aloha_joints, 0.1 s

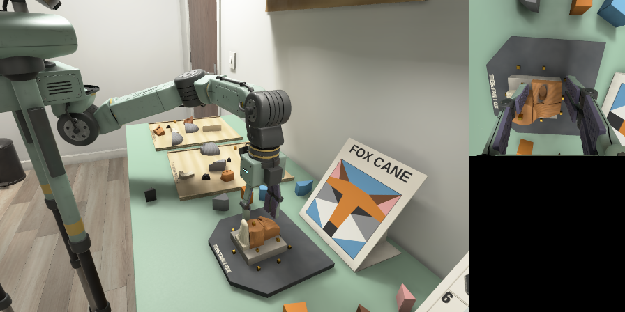R joints 34 108 91 75 -108 -93 -4, 399 -575 924, -1 -1 -100, 96 -28 0, 57. Torso joints 610. Base. Camera 11 -869 1311, 64 62 -45, 71 -71 2
[0.601, 1.883, 1.596, 1.306, -1.883, -1.617, -0.061, 0.48, 0.610, 0.000, 0.000, 0.000]

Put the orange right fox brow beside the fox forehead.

[0.593, 1.926, 1.566, 1.289, -1.916, -1.661, -0.042, 0.48, 0.612, 0.000, 0.000, 0.000]
